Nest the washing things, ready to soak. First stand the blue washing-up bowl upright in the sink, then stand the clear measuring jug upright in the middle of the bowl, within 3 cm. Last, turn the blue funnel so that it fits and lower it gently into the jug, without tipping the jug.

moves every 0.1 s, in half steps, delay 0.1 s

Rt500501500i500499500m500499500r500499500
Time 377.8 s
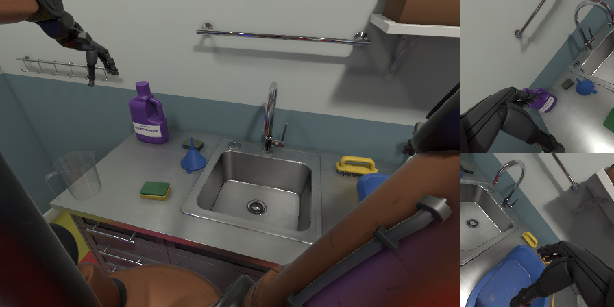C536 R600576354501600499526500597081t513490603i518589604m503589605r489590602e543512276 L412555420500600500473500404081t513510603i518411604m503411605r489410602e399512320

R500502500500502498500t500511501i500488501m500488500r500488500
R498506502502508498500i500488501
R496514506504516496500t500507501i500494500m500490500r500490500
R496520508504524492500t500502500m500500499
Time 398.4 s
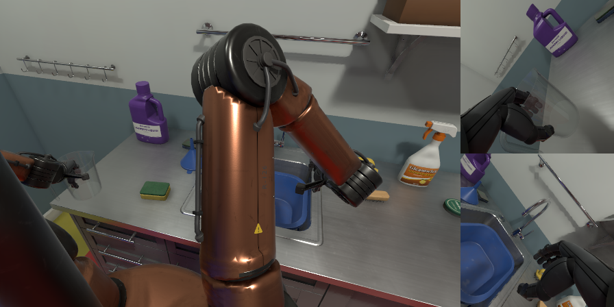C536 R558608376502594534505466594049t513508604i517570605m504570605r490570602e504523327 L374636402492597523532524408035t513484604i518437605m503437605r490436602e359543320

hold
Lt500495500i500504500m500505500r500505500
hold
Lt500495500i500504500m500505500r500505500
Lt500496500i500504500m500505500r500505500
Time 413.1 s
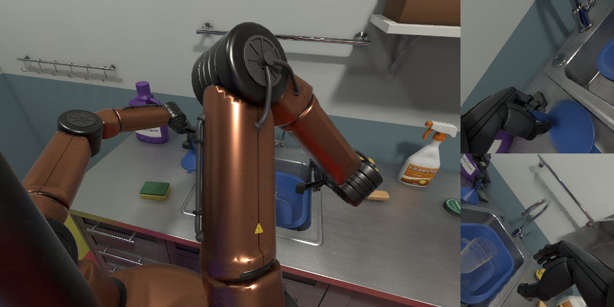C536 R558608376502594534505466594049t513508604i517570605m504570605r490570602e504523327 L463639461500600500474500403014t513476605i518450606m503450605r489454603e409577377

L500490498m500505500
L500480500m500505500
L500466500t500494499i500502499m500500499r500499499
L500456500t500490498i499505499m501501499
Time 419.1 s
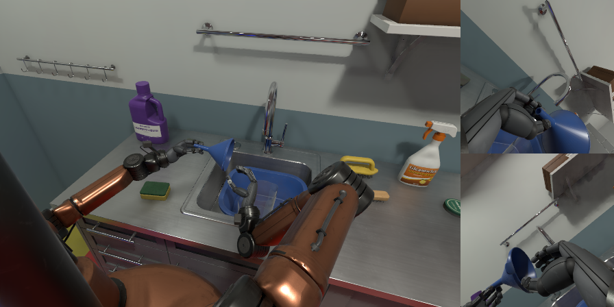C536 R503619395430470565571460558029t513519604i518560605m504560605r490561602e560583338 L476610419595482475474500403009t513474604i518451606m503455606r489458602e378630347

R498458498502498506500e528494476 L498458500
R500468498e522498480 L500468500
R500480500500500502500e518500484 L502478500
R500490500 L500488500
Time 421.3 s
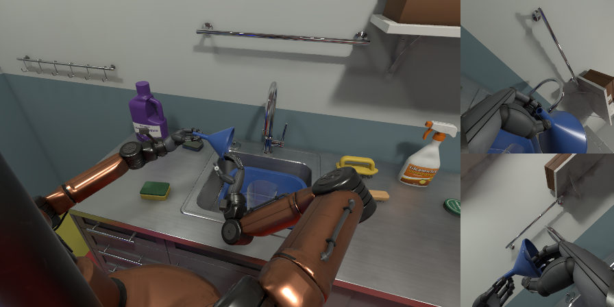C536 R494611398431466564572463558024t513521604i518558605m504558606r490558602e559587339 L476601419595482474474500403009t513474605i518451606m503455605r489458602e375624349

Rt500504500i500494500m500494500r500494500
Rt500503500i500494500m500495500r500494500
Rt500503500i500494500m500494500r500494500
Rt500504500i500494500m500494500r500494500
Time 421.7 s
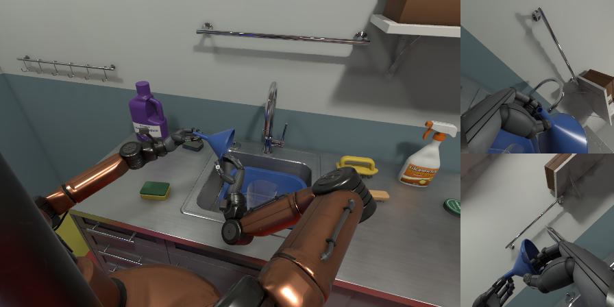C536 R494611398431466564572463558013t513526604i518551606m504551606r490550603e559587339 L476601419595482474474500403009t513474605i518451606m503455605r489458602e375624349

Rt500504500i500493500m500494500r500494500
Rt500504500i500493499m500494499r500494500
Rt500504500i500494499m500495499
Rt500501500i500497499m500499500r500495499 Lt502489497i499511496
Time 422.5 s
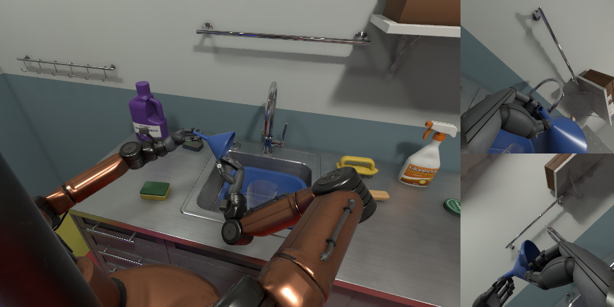C536 R494611398431466564572463558001t514530604i518545606m504542604r489541603e559587339 L476601419595482474474500403009t513474605i517450606m503455605r489458602e375624350

Rt500510496i499492497
R502502498498502496500t500503499i500497499m500500501r500499500
R506508496496502492500t500498500i500501500m500502500r500501500
R514516492492504484500t500496500i500503500m500504500r500503500
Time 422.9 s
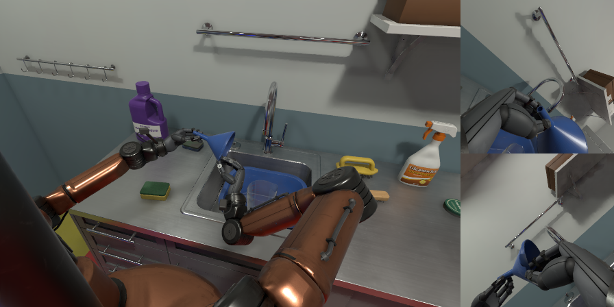C536 R494612398431469565572462558001t514530604i518546606m504542604r489541603e560586338 L476601419595483474474500403009t513474604i517450606m503455605r489458602e375624350

R520524490488506478500t500494501i500505500m500506500r500506500
R522528488484508472500t499484501i500518500m500518501r499525501
R522532488482508468500t499474500i500526499m500528501r500528500
R524530488482508468500t499479500i499524499m500524501r501523500
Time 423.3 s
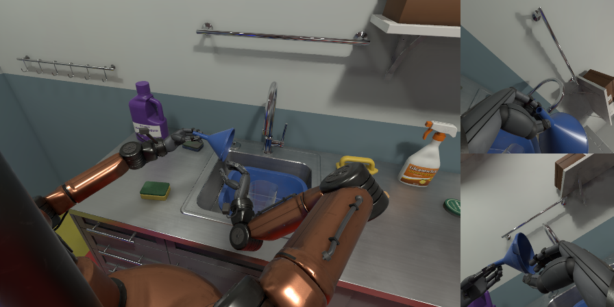C536 R499618396430491571567455559033t513516605i518562606m504560605r489562604e562580336 L476601419595482475474500403009t513474604i517450606m503455605r489458602e375624349

R524530488482508468500m500517500
R522532488482508468500r500508499
R522532488484508468500t500498500i500502500
R522532490484510468500
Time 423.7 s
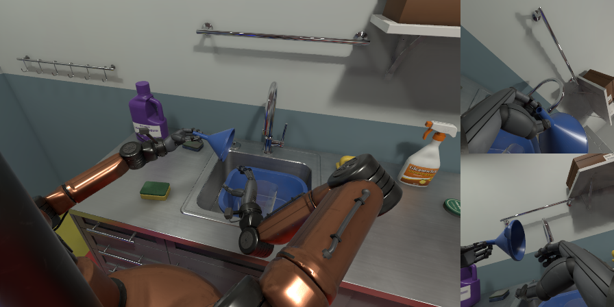C536 R504626394436516575559447562061t513503605i517576605m504576605r489576602e564574334 L476601419595482474474500403009t513474604i517450606m503455605r489458602e375624349

R522532490482510468500
R520530488482508468500
R520530488482508468500
R520530490482508468500
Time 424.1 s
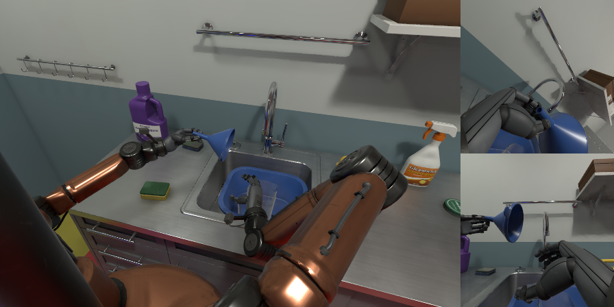C536 R509634392448540575550443565062t513502605i518576605m504577605r489577602e563569333 L476601419595482474474500403009t513474604i517450606m503455605r489458602e375624349

R520534490482508468500
R522532490482510468500
R522532490482510468500
R520532490482508468500
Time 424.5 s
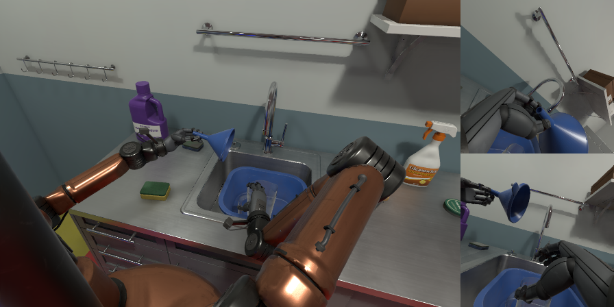C536 R514642390466561571541441570062t513502605i518576605m504577605r489577602e560566335 L476601419595482474474500403009t513474604i517450606m503455605r489458602e375624349

R520534490482508468500
R520534490482508468500
R520536490482510468500
R520542490482510466500
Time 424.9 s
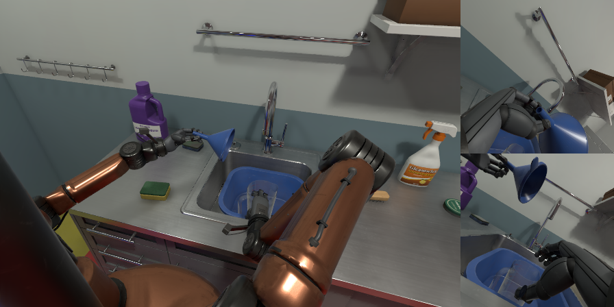C536 R519650387487576564531442575062t513502605i518576605m504577605r489577602e556565338 L476601419595482474474500403009t513474604i517450606m503455605r489458602e375624349

R520548490482508468500 Lt501489497i500512495m500502499
R520550490482508470500
R522562492484508474500t496493499
R524564500488506480500t491484500
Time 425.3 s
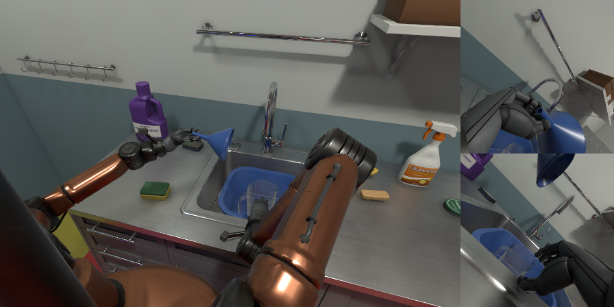C536 R522658384507584555524446580040t521524602i518576605m504577605r489577602e551566342 L475601418595482474474501403009t512474604i518452605m503455605r489458602e375624349

R522558504492506486500t488472502
R518548502494504492500t486461503
R502502504500500500500t485453502i500495500m500496500r500496500
R504502504t483451502i500492500m500492500r500492500
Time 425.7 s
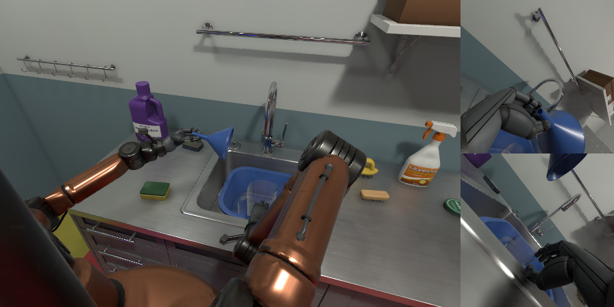C536 R523659385512584553523446581034t517529602i518575605m504576605r489576602e550566343 L475601419595482475474500403009t511474604i518452605m503455605r489458602e375624349

R504514498500500500500t485453496m500493500r500493500
Rt487456493i500497500 Lt503488496
Rt488458493 L502500500
Rt488460493
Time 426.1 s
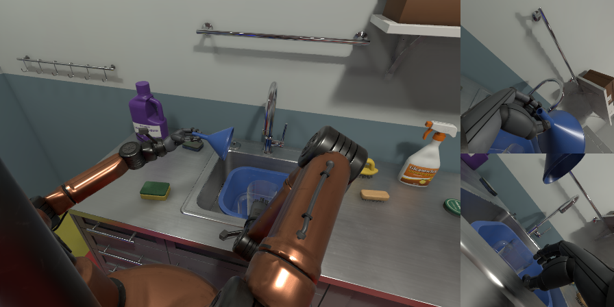C536 R523657387511583554523445580035t514522605i517569605m504569605r489569602e549566343 L475601419595482474474500403009t512474604i518452605m503455605r489458602e375624350

Rt489462494
Rt489465495
Rt489467496 L502498498t504487497
Rt490469496
Rt491471497
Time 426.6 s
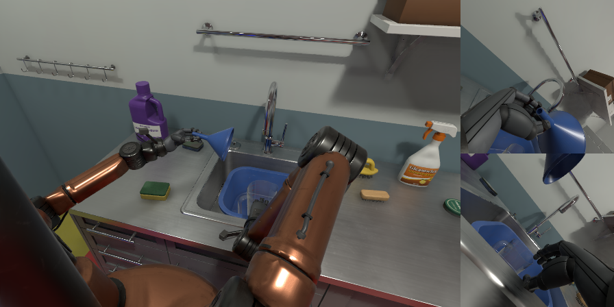C536 R523657386511584554523445580033t513523604i517569605m504569605r489569602e549566343 L475601419595482474474500403009t512475604i518452605m503455605r489458602e375624349

Rt492469497i500499500m500499500r500499500 Lt503486496
R508514490t497482501i500496500m500496500r500497500
R506504490t498485502r500497500 Li498512495
R504484490t498489502
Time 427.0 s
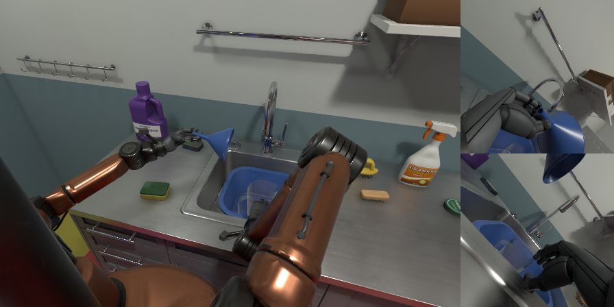C536 R523658386512584553523446581030t515525602i517567605m504567605r489568602e550565342 L475601419595482474474500403009t513474605i518452605m503455605r489458602e375624349

R500460490t498491502i500497500m500498500
R496440490500500502500t498490501i501500500m499500500
R496434496500502506500t499496501i500501500
R500438500498502514500t500498500i500501500m500501500 L500500500
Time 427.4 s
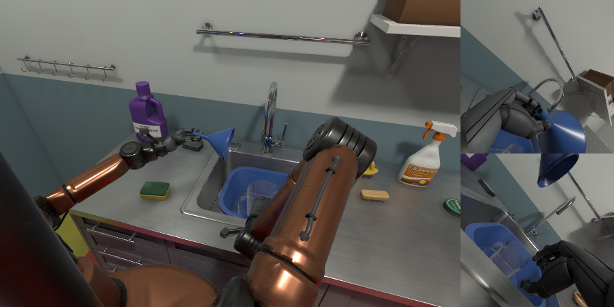C536 R524649384511585552524447581039t513513604i518565605m503565605r489566602e550554338 L475601419595482474474500403009t513475605i517451605m503455605r489458602e375624349

R500446502498504522500 L502500500
R502456504498508530500t500501500
R500462506496508534500
R502466508496508534500
